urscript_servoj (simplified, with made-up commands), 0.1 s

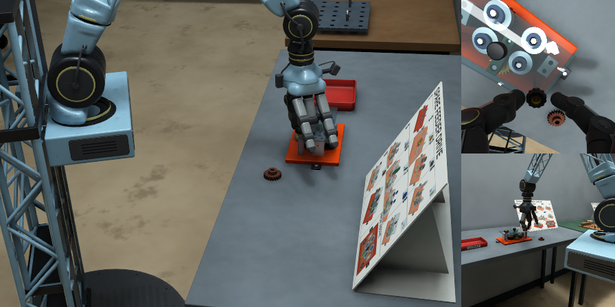R joints 2 21 -11 120 6 39 63, 589 -109 93, 0 -1 -100, 17 -98 1, 36, tips 0 -31 175, 30 121 160, 0 28 178, -30 124 157. Torso joints 472. Camera 207 -1664 949, 11 86 -50, 99 -15 -5
servoj([0.0333, 0.3706, -0.1955, 2.1019, 0.1037, 0.6773, 1.1001])
rq_move(195)
set_thumb([0.000, -0.031, 0.175])
set_index([0.030, 0.121, 0.160])
set_middle([0.000, 0.028, 0.178])
set_ring([-0.030, 0.124, 0.157])
set_torso([0.472])

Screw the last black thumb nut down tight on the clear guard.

servoj([0.1123, 0.3660, -0.1014, 2.1027, 0.0504, 0.6724, 0.7403])
set_index([0.030, 0.125, 0.157])
